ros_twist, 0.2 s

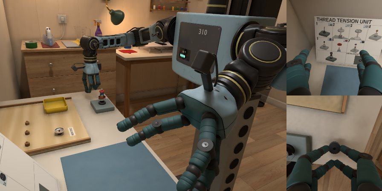R 372 -421 51, 0 0 -100, 16 -99 0, 21, tips 19 -18 131, 19 20 131, -19 6 126, -19 -6 126. L 479 360 251, 88 9 -47, 11 -99 0, 112, tips 19 66 131, 19 -66 131, -19 -66 131, -19 66 131. Base. Camera 603 543 428, -44 -81 -38, -89 46 6

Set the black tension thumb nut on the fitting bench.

right_twist: {linear: {x: 0.003, y: 0.005, z: -0.041}, angular: {x: 0.00, y: 0.01, z: -0.55}}
right_gripper: {position: 0.007}
right_thumb: {thumb_x: 0.000, thumb_y: 0.000, thumb_z: 0.000}
right_index: {index_x: 0.000, index_y: 0.000, index_z: 0.000}
right_middle: {middle_x: 0.000, middle_y: 0.000, middle_z: 0.000}
right_ring: {ring_x: 0.000, ring_y: 0.000, ring_z: 0.000}
left_twist: {linear: {x: 0.000, y: 0.000, z: 0.000}, angular: {x: 0.00, y: 0.00, z: 0.00}}
left_gripper: {position: 0.112}
left_thumb: {thumb_x: 0.000, thumb_y: 0.000, thumb_z: 0.000}
left_index: {index_x: 0.000, index_y: 0.000, index_z: 0.000}
left_middle: {middle_x: 0.000, middle_y: 0.000, middle_z: 0.000}
left_ring: {ring_x: 0.000, ring_y: 0.000, ring_z: 0.000}
cmd_vel: {linear: {x: 0.000, y: 0.000}, angular: {z: 0.00}}
